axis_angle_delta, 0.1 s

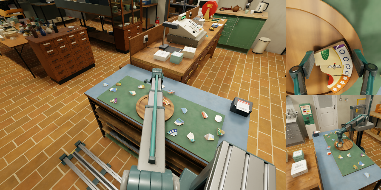R 388 -599 855, 0 0 -100, 10 -99 0, 72. Base. Camera 4 103 1601, 43 -60 -68, -81 -59 0

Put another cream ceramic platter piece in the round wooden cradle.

position: 0.0 0.0 -0.6; gripper: 6.4
